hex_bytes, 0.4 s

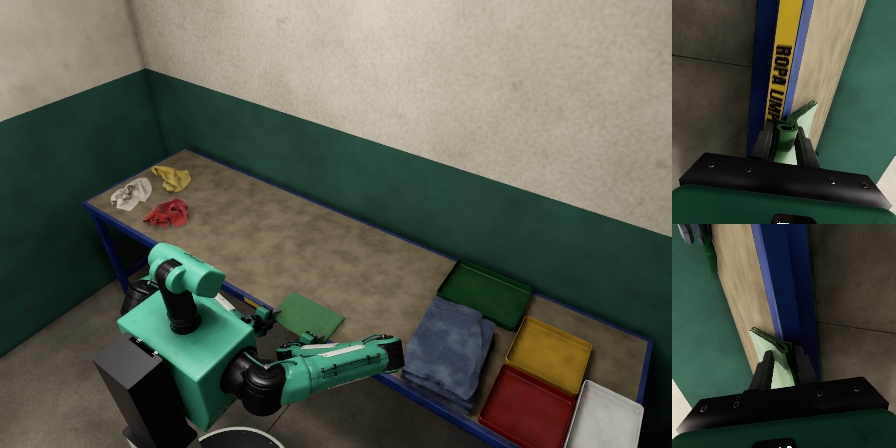R -64 1461 1096, 49 50 71, -29 87 -41, 30. L -239 1460 1220, 49 50 71, 29 -87 41, 30. Base. Camera 1470, 0 63 78, 100 0 0

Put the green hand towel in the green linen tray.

7FC8137DC800800800E7D8047E97E4800800800E40800800800
